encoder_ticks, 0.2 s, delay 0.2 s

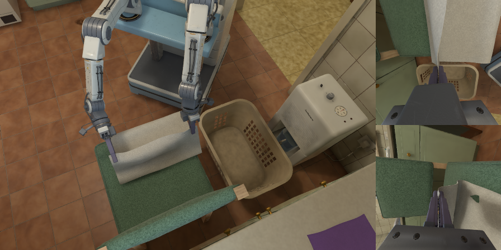R joints -11 71 71 -51 -43 -60, 963 78 619, 67 67 -31, -22 -22 -95, 2. L joints 14 35 107 -15 28 -46, 728 328 634, 15 16 -97, -69 -69 -22, 2. Torso joints 429. Camera 1167 431 1606, -42 -12 -90, -36 93 4
1924,2854,2859,1469,1557,1367,2,2208,2442,3270,1876,2365,1524,2,429

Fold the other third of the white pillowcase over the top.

1950,2836,2964,1481,1523,1302,0,2134,2429,3457,1291,2208,2180,0,429
